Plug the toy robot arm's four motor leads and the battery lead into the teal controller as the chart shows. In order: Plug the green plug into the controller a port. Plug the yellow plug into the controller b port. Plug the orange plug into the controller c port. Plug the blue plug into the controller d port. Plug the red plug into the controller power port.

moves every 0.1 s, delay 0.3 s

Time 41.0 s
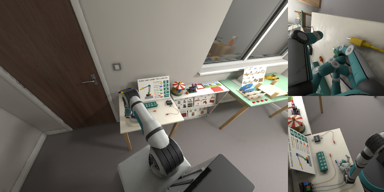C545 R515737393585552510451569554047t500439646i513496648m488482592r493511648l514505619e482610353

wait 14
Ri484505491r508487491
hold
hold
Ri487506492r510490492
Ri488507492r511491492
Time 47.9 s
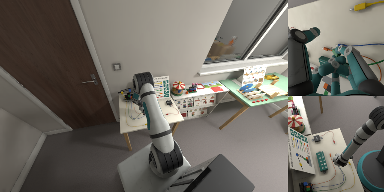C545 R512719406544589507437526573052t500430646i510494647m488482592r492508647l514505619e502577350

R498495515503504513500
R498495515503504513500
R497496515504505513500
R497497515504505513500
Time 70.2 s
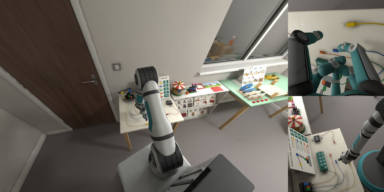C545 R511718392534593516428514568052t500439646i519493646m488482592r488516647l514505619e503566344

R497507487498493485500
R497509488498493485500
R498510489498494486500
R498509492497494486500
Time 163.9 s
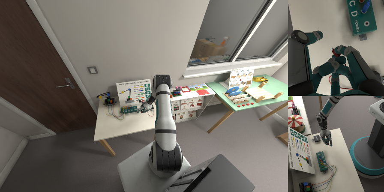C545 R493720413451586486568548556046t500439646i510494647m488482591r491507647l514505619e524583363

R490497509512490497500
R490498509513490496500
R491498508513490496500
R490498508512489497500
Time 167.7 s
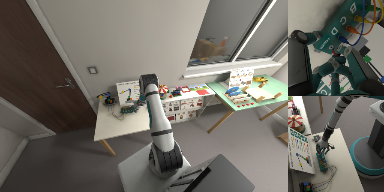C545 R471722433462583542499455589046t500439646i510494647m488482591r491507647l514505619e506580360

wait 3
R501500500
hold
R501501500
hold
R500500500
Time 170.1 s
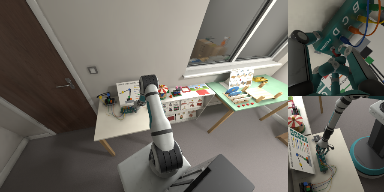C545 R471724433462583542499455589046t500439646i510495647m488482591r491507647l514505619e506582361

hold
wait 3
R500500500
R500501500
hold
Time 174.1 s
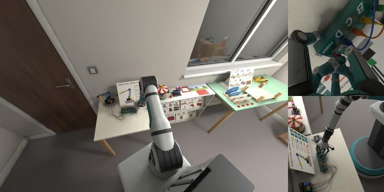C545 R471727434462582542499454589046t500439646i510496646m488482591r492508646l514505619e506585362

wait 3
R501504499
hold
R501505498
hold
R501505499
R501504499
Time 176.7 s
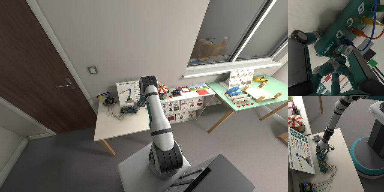C545 R471728433462583542499455589046t500439646i510495646m488482591r492507646l514505619e506585362

hold
Ri508497500
Ri506498501r496506501
Ri502501501r500502501
Ri499502500
Ri498502500r502500500
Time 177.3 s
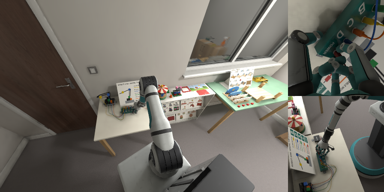C545 R472728433462583542499455589050t500439646i517493646m488482591r488513645l514505619e506585362

Rr502500500
hold
hold
hold
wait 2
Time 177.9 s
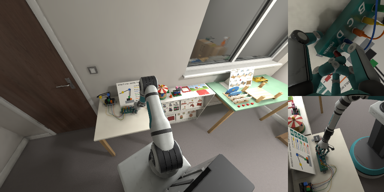C545 R471728433462583542499455589051t500439646i517494646m488482591r489515646l514505619e506585362

hold
R501498500
R501496500
R500495499
R500496499
R500496499
R501496499
hold
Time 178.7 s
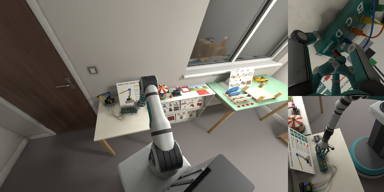C545 R471727433462583542499455589051t500439646i517494646m488482591r490515646l514505619e506584362

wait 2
Ri491503498r506492498
hold
Ri490503498r506492498
Ri490504496r506491496
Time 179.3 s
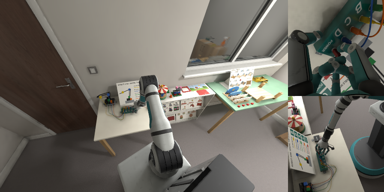C545 R472726433462583542499455589051t500439646i517494646m488482591r490515646l514505619e506583361

R500499499i489505495r507490495
Ri488506494r508490494
hold
Ri489506494
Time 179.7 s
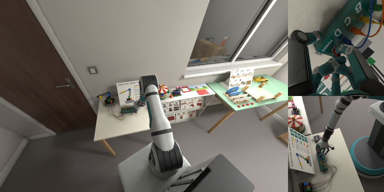C545 R472726433462583542499455589047t500439646i511495647m488482591r492509647l514505619e506583361

Rr509491494
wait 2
Ri484506490r510488491
Ri484507489r511487490
hold
Rr511488490
Ri485508490
Rr512489490
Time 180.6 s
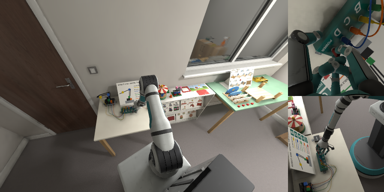C545 R471725433462583542499455589047t500439646i510495647m488482591r492508647l514505619e506583361

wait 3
R501501499
hold
R501502499
hold
R501503499
hold
R501504499
hold
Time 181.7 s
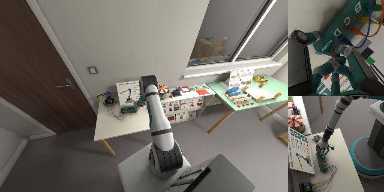C545 R471726433462583542499454589047t500439646i510495647m488482591r492508647l514505619e506583362

R501504499
R502505499
hold
R501505499
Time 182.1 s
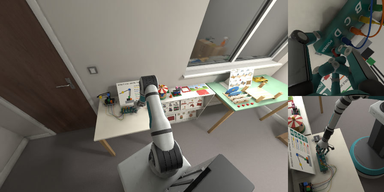C545 R471726434462583542499454589047t500439646i510495647m488482591r492509647l514505619e506584362

R501506500
R501506499
R501506499
R501506499
R501506499
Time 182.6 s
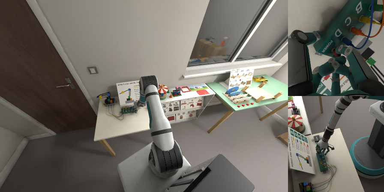C545 R471726434462582542499454589046t500439646i511496647m488482591r493509646l514505619e506584362

hold
hold
hold
hold
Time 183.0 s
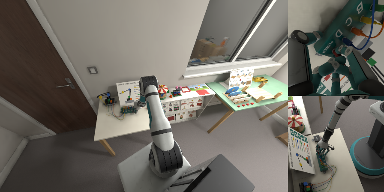C545 R471727434462582542499454589046t500439646i511496647m488482591r493509646l514505619e506585362

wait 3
R501503499
hold
hold
R501502499
hold
R501502499
hold
R502501500
hold
R501500500
hold
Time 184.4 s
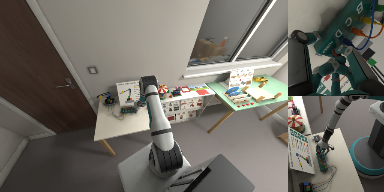C545 R471727433462583542499454589046t500439646i511496647m488482591r493509646l514505619e506584362

R502499499
hold
R501499500
hold
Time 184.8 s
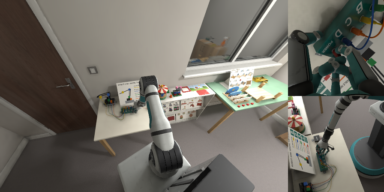C545 R471727433462583542499455589046t500439646i511495647m488482591r492508646l514505619e506584362

hold
hold
R502498500
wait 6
R501498499
R501497499
hold
R501497500
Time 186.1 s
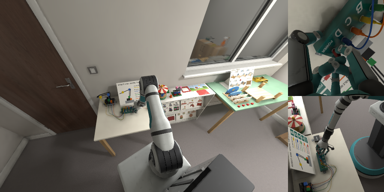C545 R472726433462583542499455589046t500439646i511495647m488482591r492508646l514505619e506584362

R501496499
hold
hold
R501497500
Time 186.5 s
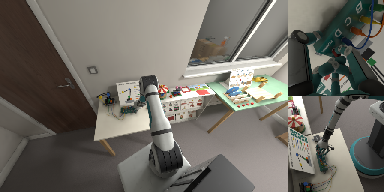C545 R472726433462583541499455589046t500439646i510494647m488482591r492507646l514505619e506584361

hold
hold
hold
hold
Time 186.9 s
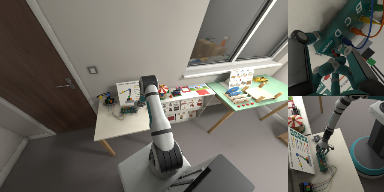C545 R473729431463583542500455589046t500439646i510494647m488482591r492507646l514505619e506587359

R500496499
R500495499
hold
R501495499
hold
R501496500
R501498499
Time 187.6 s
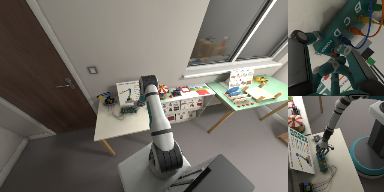C545 R473729431463583542500455589046t500439646i509493647m488482591r491507646l514505619e506586359

R500499499
hold
hold
hold
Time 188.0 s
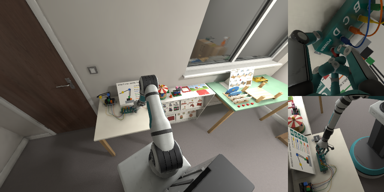C545 R471725433462583542499455589046t500439646i509493647m488482591r491506646l514505619e506583361

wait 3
R501499499
R501500499
R501501499
R501502499
R501502499
R501502499
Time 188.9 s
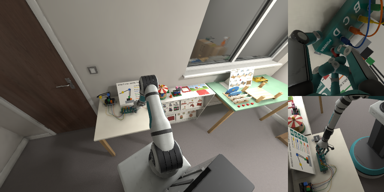C545 R471725433462583542499455589046t500439646i509494647m488482591r491506646l514505619e506583361

R501503499
hold
R501504499
hold
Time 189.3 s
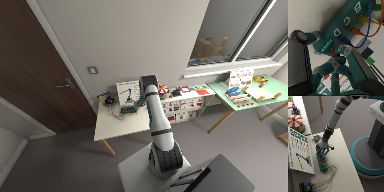C545 R471726434462583542499454589046t500439646i510494647m488482591r491507646l514505619e506583362

R501504499
R501505499
R501506499
R501506499
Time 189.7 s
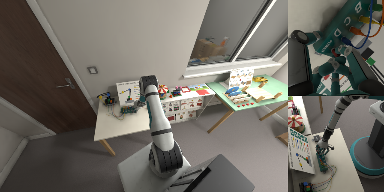C545 R471726434462583542499454589046t500439646i510495647m488482591r492508646l514505619e506584362

R501506499
R501506499
R501506499
R501507499
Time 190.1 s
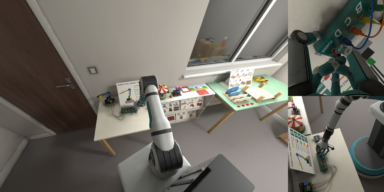C545 R471726434462582542499454589046t500439646i511496647m488482591r492508646l514505619e506584362

R501507499
hold
R501506499
hold
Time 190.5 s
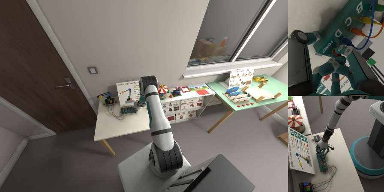C545 R471727434462582542499454589046t500439646i511496647m488482591r493508646l514505619e506585362

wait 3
R501504499
R501503499
R501502499
R501501499
R501501499
R501500499
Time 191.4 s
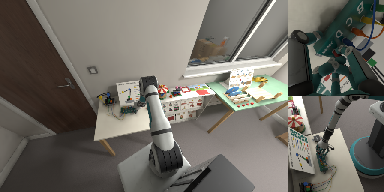C545 R471727434462582542499454589046t500439646i511496647m488482591r493508646l514505619e506585362

R501499499
R501499498
hold
R501499499
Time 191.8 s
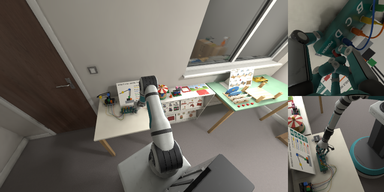C545 R471727434462583542499455589046t500439646i511495647m488482591r492507646l514505619e506584362

hold
hold
Ri508497500r495507500
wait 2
Ri509498500r495508500
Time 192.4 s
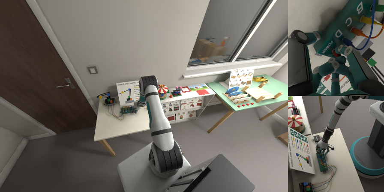C545 R471727433462583542499455589046t500439646i511495647m488482591r492507646l514505619e506584362

Ri504500500r498504501
Ri501501500r500502501
hold
R500499499
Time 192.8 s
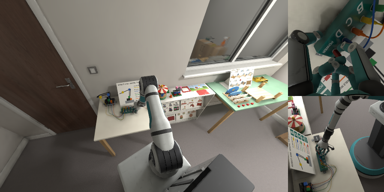C545 R471727433462583542499455589052t500439646i520492646m488482591r487515645l514505619e506584362

Rr501500500
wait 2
R502497498
R505495495
R508491491
R510489489
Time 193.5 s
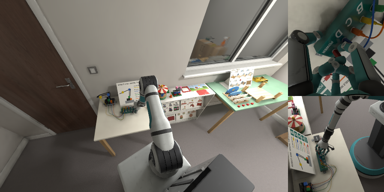C545 R471727433462583542499455589052t500439646i520493647m488482591r488516646l514505619e506584362

R510488488
R509487487
R509485486
R509484486
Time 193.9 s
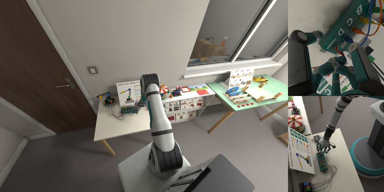C545 R475723429462583542499455589052t500439646i520493647m488482591r488516646l514505619e507580360

R509483486
R508483486
R507483486
R507484487
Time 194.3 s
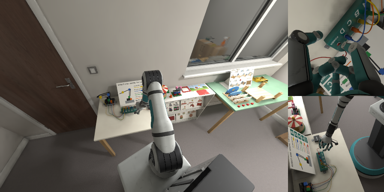C545 R479716424462583542499454589052t500439646i520493647m488482591r488516646l514505619e510573357

R505488490
R503492493
R502495496
hold
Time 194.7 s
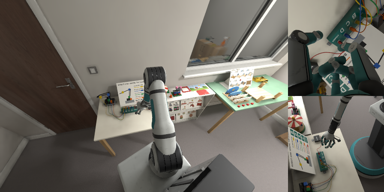C545 R482710418462583542499455589052t500439646i520493647m488482591r488516646l514505619e512565352

hold
R500499499t500516500i515496501m506509522r491513501l488496511
R500497498t500513500i526492500m529541551r484523500l449483527
R500495496t500506500i527491500m537552552r483524500l444481526
R500494495t500495500i522493499m536550533r486519499l448482515
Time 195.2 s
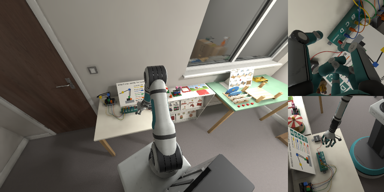C545 R482708417462583542499455589052t500439646i520493647m488482591r488516646l514505619e513563351

R500493494t500490500i516495499m528538511r490514499l467489504
R500492492t500489500i513496500m518524503r492511500l478493501
R500491491t500489500i512496500m513517501r493510500l484495500
R499489491t500489500i512496500m509512500r493510500l487496500
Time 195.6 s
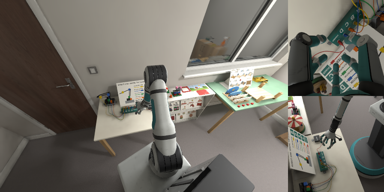C545 R482707416462583542499455589072t500449647i546485647m519526644r472539647l463488646e513561349

R499489491t500489500i511496500m507511500r493510500l488496500
R500488491t500489500i511496500m507510500r493510500l489496500
R500489491t500489500i511496500m507510500r493510500l489497500
R500489490t500489500i511497500m507509500r493509500l489497500
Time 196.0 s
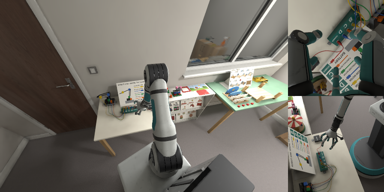C545 R482703412462583542499455589112t500435647i561480647m538552647r462552647l439480647e513558346

R500489491t500489500i511497500m507509500r493509500l489497500
R499488491t500491500i511497499m507509499r493509499l489496499
R499488491t500493500m504506500r496506500
R500488490i503499500m502503500r498503500
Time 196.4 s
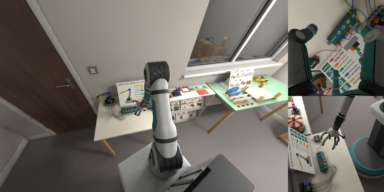C545 R482698409462583542499455589142t500421647i575475647m546564647r454564647l425476647e513553342

R500489491
R500489491
R500488491
R500488490
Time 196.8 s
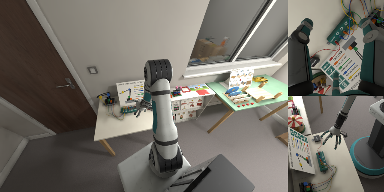C545 R481693405463583542499455589158t500410647i586472646m553573646r447573646l414472646e513549337

R500489490
R500488490
R501489490
R501489490
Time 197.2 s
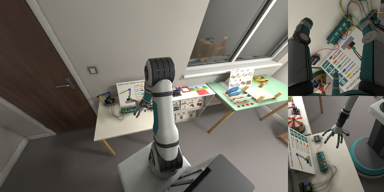C545 R481688401463583542499455589158t500410647i585472647m553573647r447573647l414472646e514545331

R500489490
R499489491
R499490492
R500491493
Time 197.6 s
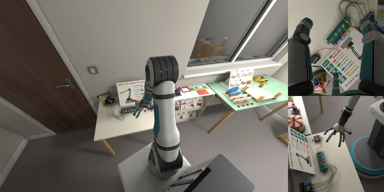C545 R481684397462583542499455589158t500410647i585472647m553573647r447573647l414472646e515541326

R500493494
R500495495
R500496497
R501496498
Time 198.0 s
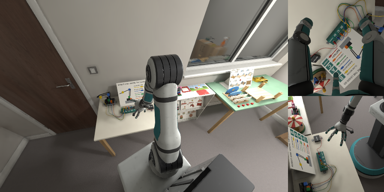C545 R481679394463583542499455589158t500410647i585472647m553573647r447573647l414472646e515538320

hold
R501499499
hold
hold
